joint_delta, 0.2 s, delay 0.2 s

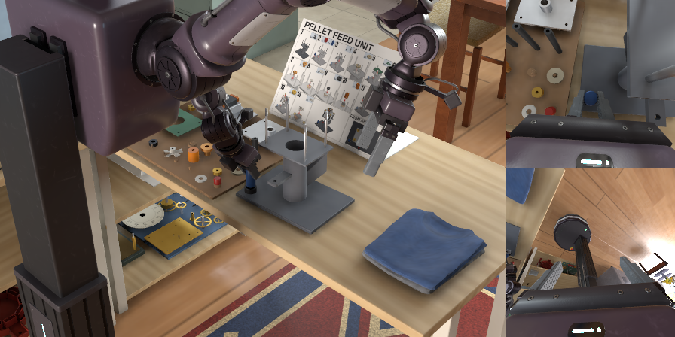R joints -1 135 -16 114 -76 51 153, 271 -439 1208, -36 17 -92, -73 -67 16, 110. L joints 60 24 -110 85 -32 -49 136, 493 69 833, 51 2 -86, 4 -100 0, 23. Torso joints 879. Base. Camera -654 -1083 1914, 59 59 -55, 70 -71 -1

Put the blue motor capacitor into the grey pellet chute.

R499500501499500500500500 L493493492483518506491487 B500500500
